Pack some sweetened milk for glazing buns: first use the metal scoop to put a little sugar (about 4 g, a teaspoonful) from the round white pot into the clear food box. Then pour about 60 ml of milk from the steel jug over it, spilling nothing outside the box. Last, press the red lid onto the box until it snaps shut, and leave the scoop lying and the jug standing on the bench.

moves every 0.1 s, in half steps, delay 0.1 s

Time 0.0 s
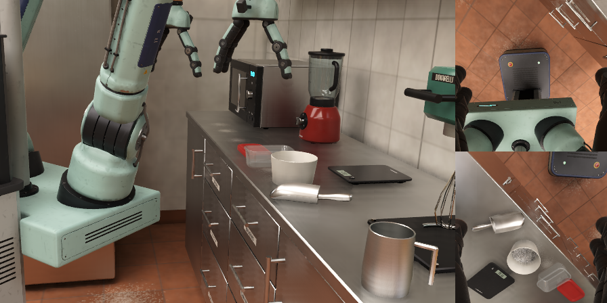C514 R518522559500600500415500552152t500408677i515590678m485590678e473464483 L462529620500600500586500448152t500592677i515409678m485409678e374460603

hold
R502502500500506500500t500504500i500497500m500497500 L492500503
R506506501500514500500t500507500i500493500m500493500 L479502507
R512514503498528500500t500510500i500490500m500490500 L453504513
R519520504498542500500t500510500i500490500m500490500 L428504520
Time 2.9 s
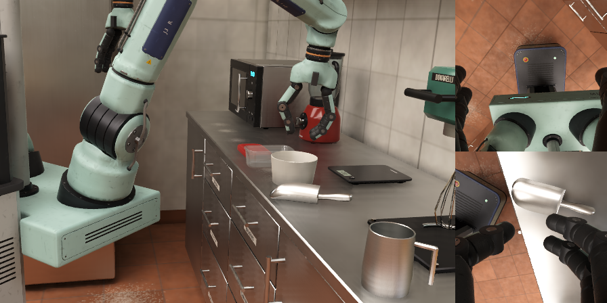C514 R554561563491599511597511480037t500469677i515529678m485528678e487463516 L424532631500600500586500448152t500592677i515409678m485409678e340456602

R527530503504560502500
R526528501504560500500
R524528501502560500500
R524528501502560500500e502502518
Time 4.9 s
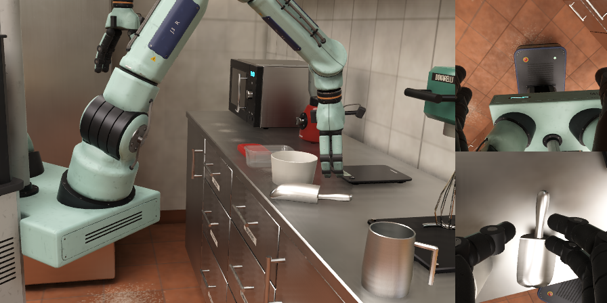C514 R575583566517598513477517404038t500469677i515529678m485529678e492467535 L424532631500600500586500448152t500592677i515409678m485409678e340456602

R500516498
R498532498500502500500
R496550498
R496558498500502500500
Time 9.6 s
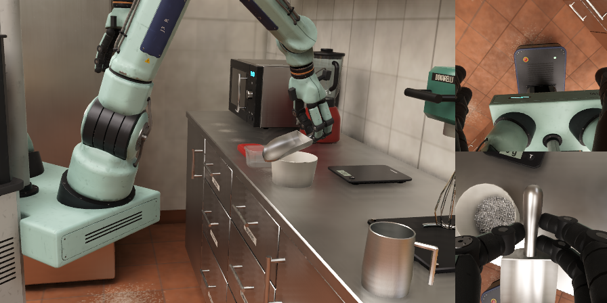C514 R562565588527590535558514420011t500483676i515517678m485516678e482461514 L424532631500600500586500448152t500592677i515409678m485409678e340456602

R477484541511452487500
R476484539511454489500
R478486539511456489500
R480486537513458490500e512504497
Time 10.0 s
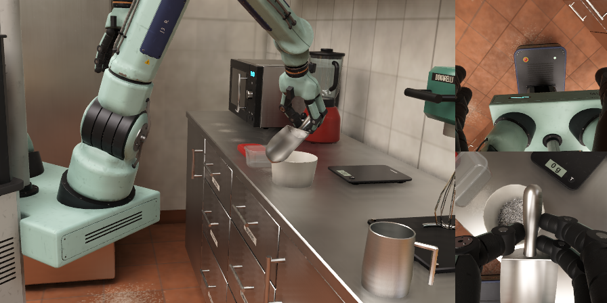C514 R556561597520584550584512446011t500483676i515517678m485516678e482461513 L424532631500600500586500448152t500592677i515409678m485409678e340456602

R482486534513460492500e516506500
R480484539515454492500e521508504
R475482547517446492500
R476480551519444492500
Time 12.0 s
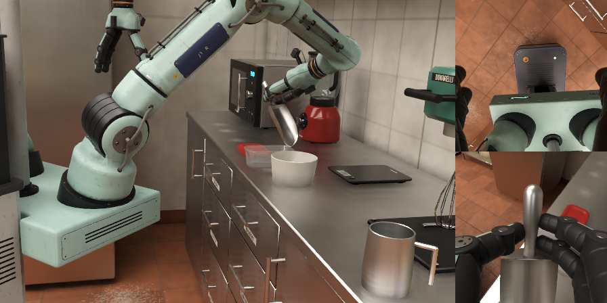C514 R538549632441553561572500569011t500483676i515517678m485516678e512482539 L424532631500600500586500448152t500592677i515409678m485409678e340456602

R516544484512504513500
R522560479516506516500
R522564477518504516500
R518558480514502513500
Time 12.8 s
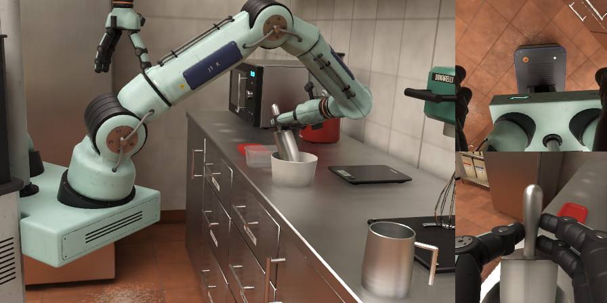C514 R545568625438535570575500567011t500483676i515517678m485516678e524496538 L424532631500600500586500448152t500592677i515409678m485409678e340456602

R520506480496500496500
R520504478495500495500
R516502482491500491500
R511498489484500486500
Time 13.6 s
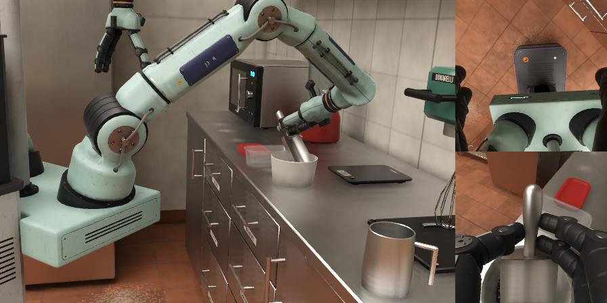C514 R548570622446558561575500567011t500483676i515517678m485516678e516487540 L424532631500600500586500448152t500592677i515409678m485409678e340456602

R475504525475500475500
R475504527475500475500
R475506527473500475500
R477510525473500475500
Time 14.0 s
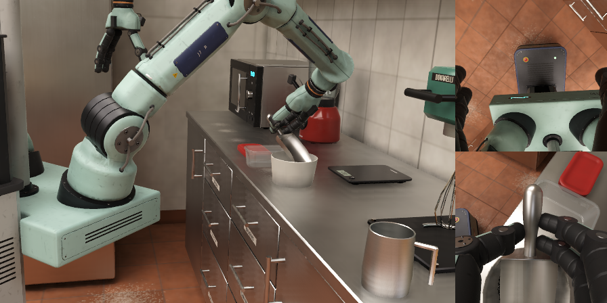C514 R543572628458577548575499567011t500483676i515517678m485516678e507480545 L424532631500600500586500448152t500592677i515409678m485409678e340456602

R478512523473500475500
R478512521475500475500
R478512521475500475500
R480512520473500475500
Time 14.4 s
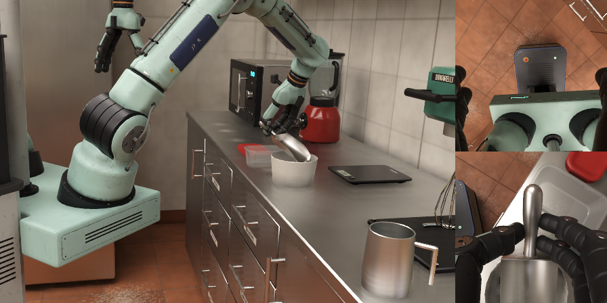C514 R538575632474591532574498567011t500483676i515517678m485516678e499476552 L424532631500600500586500448152t500592677i515409678m485409678e340456602

R484508518475500477500
R486502516477498478500
R489498509482498484500
R493496507489500489500
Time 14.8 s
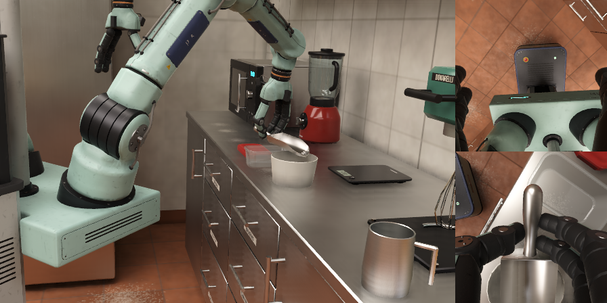C514 R535576635489598516573497568011t500483676i515517678m485516678e491475560 L424532631500600500586500448152t500592677i515409678m485409678e340456602

hold
R500498500498500498500
hold
hold
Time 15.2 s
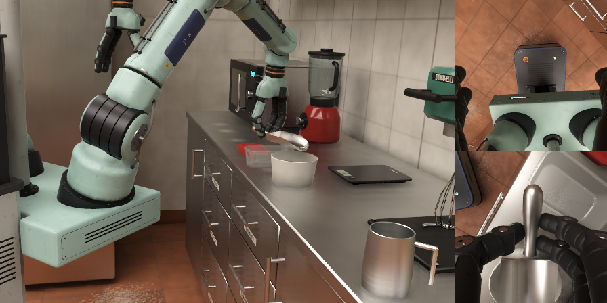C514 R535576636492599512574497568011t500483676i515517678m485516678e490475561 L424532631500600500586500448152t500592677i515409678m485409678e340456602

hold
hold
R502492498505500505500
R504482496512500513500
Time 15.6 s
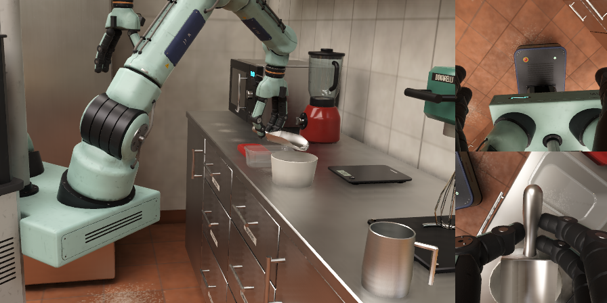C514 R535576636492599513573497568011t500483676i515517678m485516678e490475561 L424532631500600500586500448152t500592677i515409678m485409678e340456602

R507464491523500522500
R509450491534500530500
R511442489541500538500
R511440489543500539500
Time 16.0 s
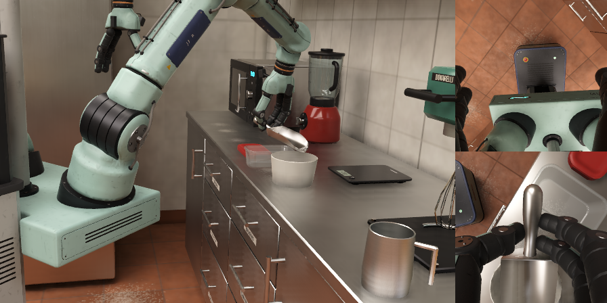C514 R536568635475592531574498567011t500483676i515517678m485516678e498475550 L424532631500600500586500448152t500592677i515409678m485409678e340456602

R511438489543500541500
R511440489543500541500
R513454486543500539500
R516474484541500538500
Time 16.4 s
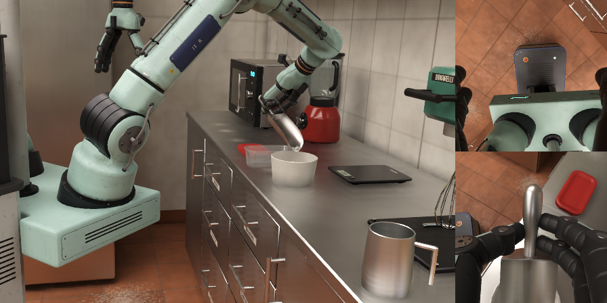C514 R537555633451567556574499567011t500483676i515517678m485516678e508479541 L424532631500600500586500448152t500592677i515409678m485409678e340456602

R522516479534500532500
R523554475527500527500
R522568477520500520500
R518560480514500515500
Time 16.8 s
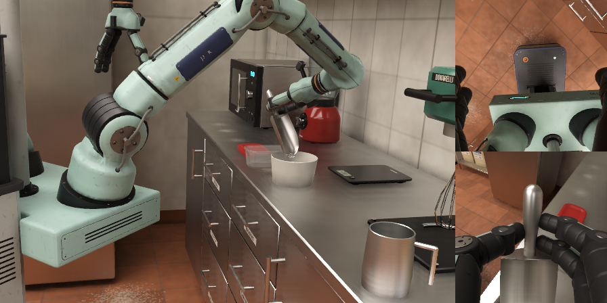C514 R542559628439541568575500567011t500483676i515517678m485516678e519490538 L424532631500600500586500448152t500592677i515409678m485409678e340456602

R512544484507500507500
R513532486
R514518484498500498500
R516512480496500496500
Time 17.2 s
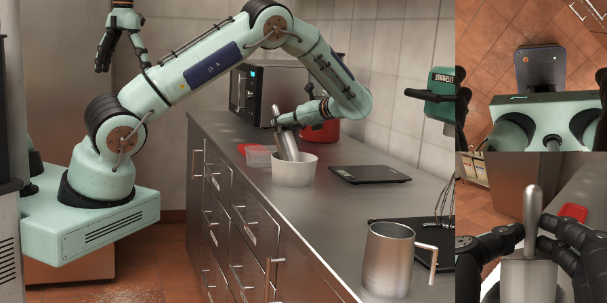C514 R545568625437535570575500567011t500483676i515517678m485516678e524496538 L424532631500600500586500448152t500592677i515409678m485409678e340456602

R520506478496500496500
R522504477495500495500e500500502
R520500482491500491500
R513498488486500487500
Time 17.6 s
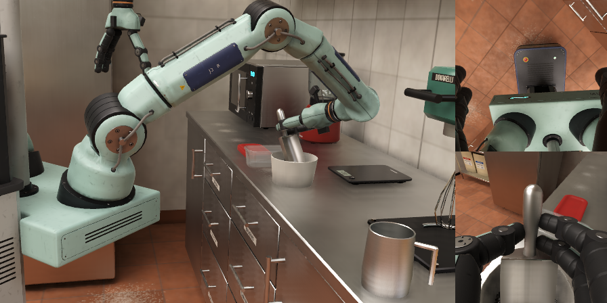C514 R549570621439539568575500567011t500483676i515517678m485516678e524496538 L424532631500600500586500448152t500592677i515409678m485409678e340456602

R498498500480500482500
R484498516475500479500t500520491i500482493m500481491
R477500525473500475500
R473502527473500475500
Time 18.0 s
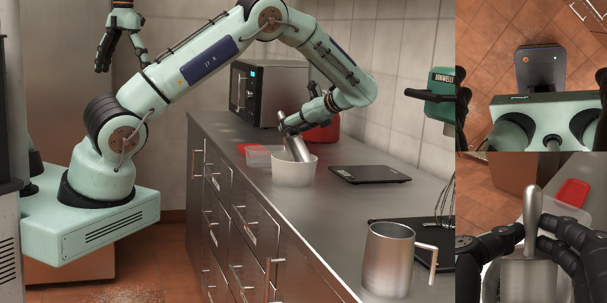C514 R548570622445557561575500567011t500482676i515517678m485515678e517488541 L424532631500600500586500448152t500592677i515409678m485409678e340456602

R473504527475500475500
R475504525475500473500
R475506525473500473500
R475508527473500475500
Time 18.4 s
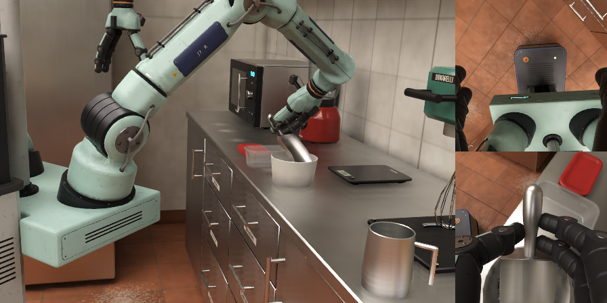C514 R543572627458577549575498567011t500482676i515517678m485515678e507480546 L424532631500600500586500448152t500592677i515409678m485409678e340456602

R477512525473500475500
R479512525473500475500
R476512523473500475500
R478514523473500475500
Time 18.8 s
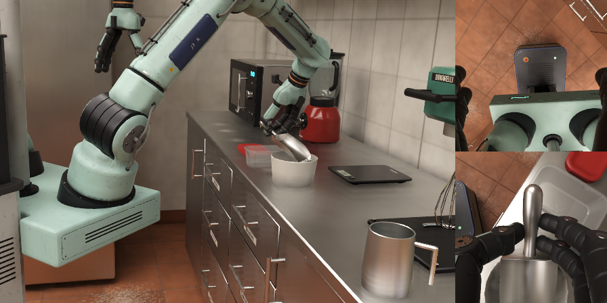C514 R539575632473591532574498567011t500482676i515517678m485515678e498476553 L424532631500600500586500448152t500592677i515409678m485409678e340456602

R482508520475498475500
R484502516477498478500
R489496511482500484500
R495496507489500489500
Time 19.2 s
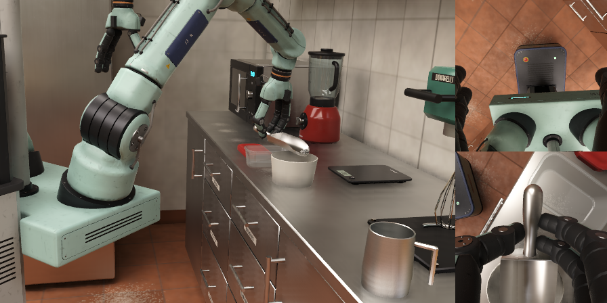C514 R535576635489598516573497568011t500482676i515517678m485515678e490475561 L424532631500600500586500448152t500592677i515409678m485409678e340456602

R498498502493500493500
hold
hold
hold
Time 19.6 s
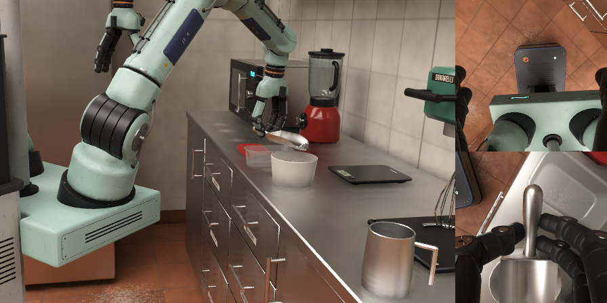C514 R535576636493599512574497568011t500482676i515517678m485515678e488475563 L424532631500600500586500448152t500592677i515409678m485409678e340456602

hold
hold
R495498509502500502500
R490498521
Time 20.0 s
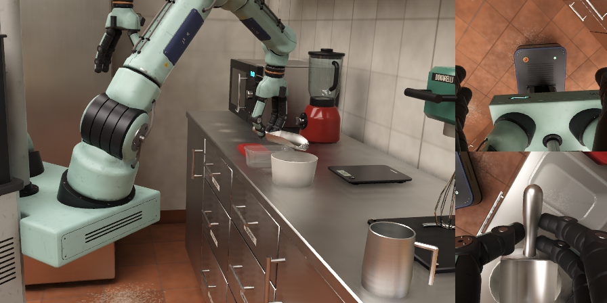C514 R534576636492599513574497568011t500482676i515517678m485515678e489475563 L424532631500600500586500448152t500592677i515409678m485409678e340456602

R484496538502500502500
R478494553502500504500
R475492563504500504500
R473494566504500504500
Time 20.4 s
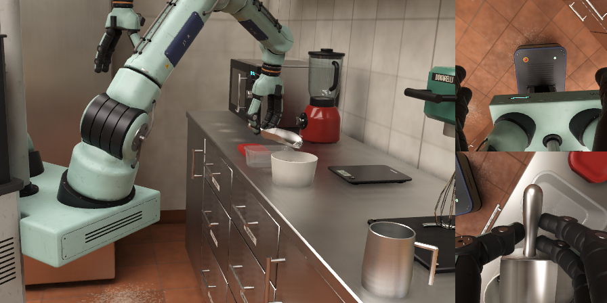C514 R530575647490598515574498568011t500482676i515517678m485515678e488478568 L424532631500600500586500448152t500592677i515409678m485409678e340456602

R472492568506500503500
R472492568507500505500
R473492566505500505500
R473494566504500504500
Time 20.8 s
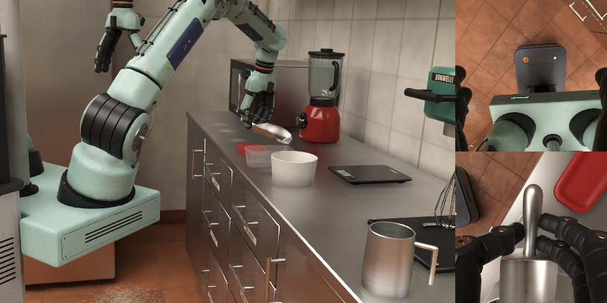C514 R524574661486597518574498568011t500482676i515517678m485515678e487483576 L424532631500600500586500448152t500592677i515409678m485409678e340456602

R474494567506500503500
R474490567509500505500
R476486569511500511500
R479480565518500516500
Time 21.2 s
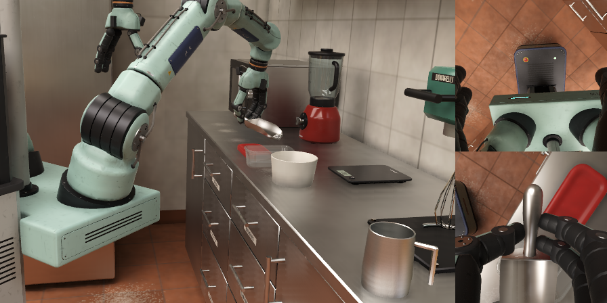C514 R518572676481595523574498568011t500482676i515517678m485515678e487490584 L424532631500600500586500448152t500592677i515409678m485409678e340456602

R496472537527500523500
R517462504534500530500
R531456476536502534500
R536456466538502536500
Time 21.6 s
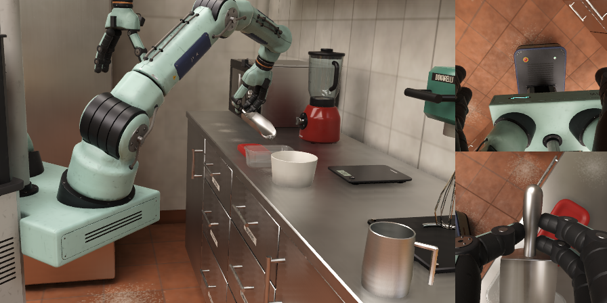C514 R519564680463583543574499567011t500482676i515517678m485515678e498491577 L424532631500600500586500448152t500592677i515409678m485409678e340456602

R536458462538500536500
R538458459538500536500e561510435
R538460459538500536500
R538464459538500536500
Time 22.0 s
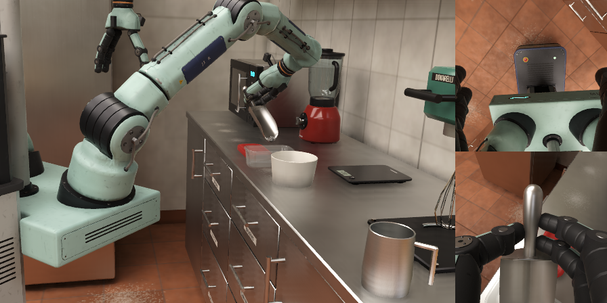C514 R526555673445556562575500567011t500482676i515517678m485515678e511493563 L424532631500600500586500448152t500592677i515409678m485409678e340456602

R538470459538500536500
R538478459538500536500
R539486457538500536500
R541494455536498536500
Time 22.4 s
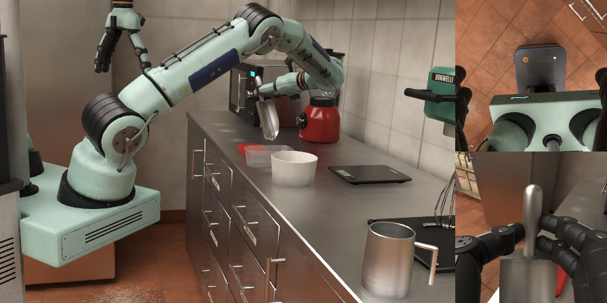C514 R534549665435521573575500566011t500482676i515517678m485515678e523502553 L424532631500600500586500448152t500592677i515409678m485409678e340456602

R543502453537498538500
R545508453539500538500
R545514453538500536500
R545520453538500536500
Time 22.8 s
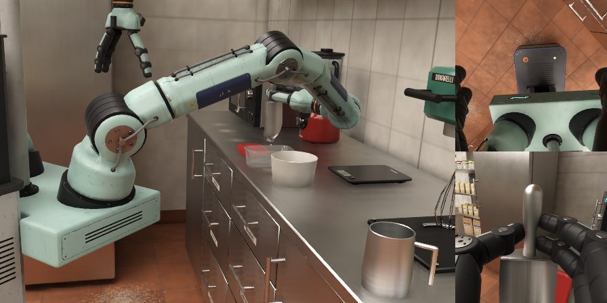C514 R544549654434484573574502567011t500482676i515517678m485515677e534520547 L424532631500600500586500448152t500592677i515409678m485409678e340456602

R543522453536500534500
R539520457534498532500
R529514469527498525500
R518510480516500516500
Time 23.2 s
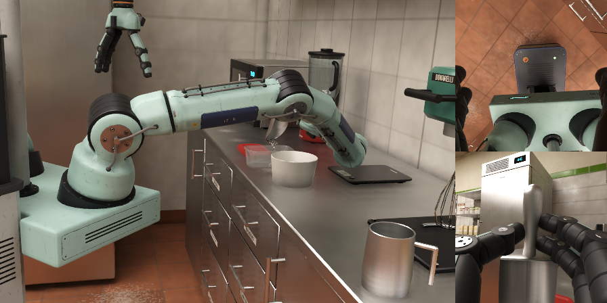C514 R553552645441453566574503568011t500482676i515517678m485515677e540541544 L424532631500600500586500448152t500592677i515409678m485409678e340456602

R507502491509500507500
R500500498504500504500
hold
hold
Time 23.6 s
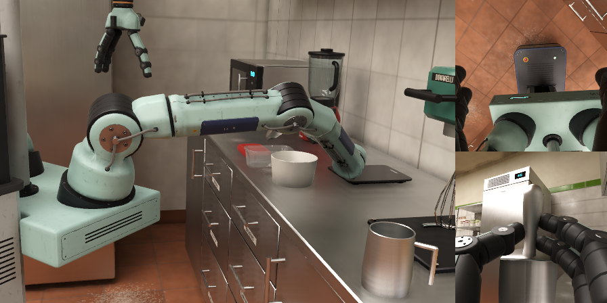C514 R554553644443448564574503568011t500482676i515517678m485515677e540544544 L424532631500600500586500448152t500592677i515409678m485409678e340456602

hold
hold
hold
R493494507493500495500
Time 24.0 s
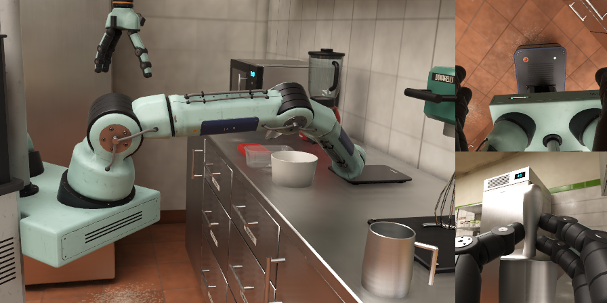C514 R554553644443448564574503568011t500482676i515517678m485515677e540544544 L424532631500600500586500448152t500592677i515409678m485409678e340456602

R484486516486500487500
R467472532475500477500
R455466545466500468500
R450458552459500462500
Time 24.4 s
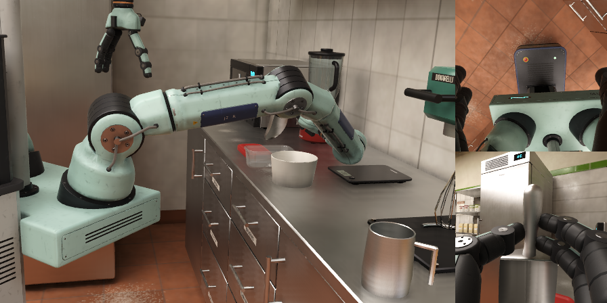C514 R547548651437469571574502567011t500482676i515517678m485515677e537528546 L424532631500600500586500448152t500592677i515409678m485409678e340456602

R450460552455502461500
R460464541455508463500
R474472523454516465500
R499486494457528473500
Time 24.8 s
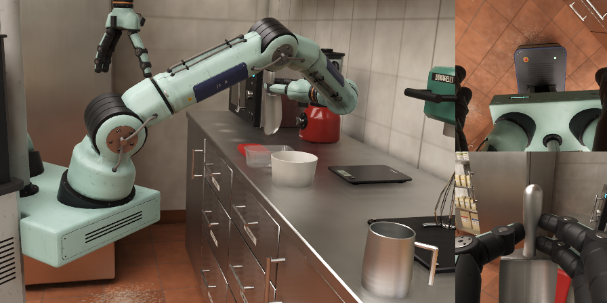C514 R539543660438511578578504562011t500482676i515517678m485515677e524501548 L424532631500600500586500448152t500592677i515409678m485409678e340456602

R519496472459538479500
R538510449464546486500
R549518438469550492500
R552524432471552495500
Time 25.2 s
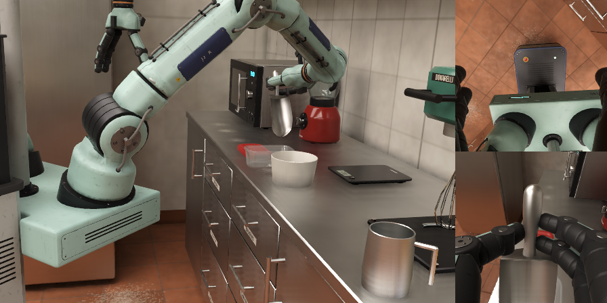C514 R547545651467538586594508532011t500482676i515517678m485515677e510480537 L424532631500600500586500448152t500592677i515409678m485409678e340456602

R550524430471552497500
R546524430472552501500
R542522431472552503500
R539522435474548505500
